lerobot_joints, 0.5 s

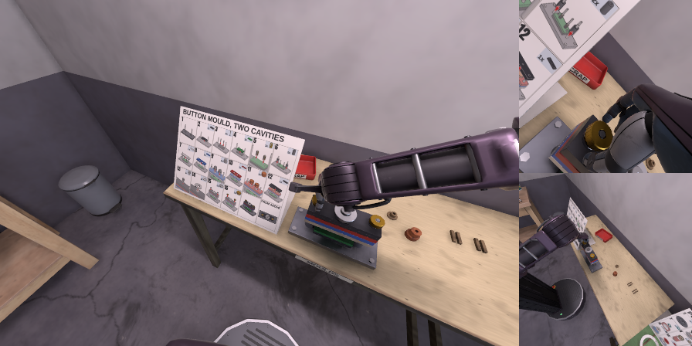R joints 118 15 -127 120 -122 59 -68, 462 17 150, 0 0 -100, 99 12 0, 27, tips 12 12 104, 13 67 105, 5 36 62, -8 34 55, -18 33 50. Torso joints 680. Base. Camera 124 33 562, 63 30 -72, 43 -90 0
{"j1.pos": 118.3, "j2.pos": 14.6, "j3.pos": -126.9, "j4.pos": 120.5, "j5.pos": -122.1, "j6.pos": 58.9, "j7.pos": -68.3, "grip.pos": 34, "thumb_x.pos": 12.5, "thumb_y.pos": 11.7, "thumb_z.pos": 104.4, "index_x.pos": 13.0, "index_y.pos": 66.7, "index_z.pos": 105.4, "middle_x.pos": 5.4, "middle_y.pos": 36.4, "middle_z.pos": 61.9, "ring_x.pos": -8.5, "ring_y.pos": 33.8, "ring_z.pos": 55.2, "little_x.pos": -18.0, "little_y.pos": 32.8, "little_z.pos": 49.9, "t1.pos": 680.2, "forward.pos": 0.0, "left.pos": 0.0, "turn_left.pos": 0.0}

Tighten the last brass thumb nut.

{"j1.pos": 116.5, "j2.pos": 24.9, "j3.pos": -128.2, "j4.pos": 118.0, "j5.pos": -121.4, "j6.pos": 34.0, "j7.pos": -110.0, "grip.pos": 34, "thumb_x.pos": 12.6, "thumb_y.pos": 11.8, "thumb_z.pos": 104.4, "index_x.pos": 13.0, "index_y.pos": 67.0, "index_z.pos": 105.4, "middle_x.pos": 5.4, "middle_y.pos": 36.6, "middle_z.pos": 61.2, "ring_x.pos": -8.5, "ring_y.pos": 33.8, "ring_z.pos": 55.0, "little_x.pos": -17.5, "little_y.pos": 33.1, "little_z.pos": 49.0, "t1.pos": 681.1, "forward.pos": 0.1, "left.pos": 0.1, "turn_left.pos": 0.0}
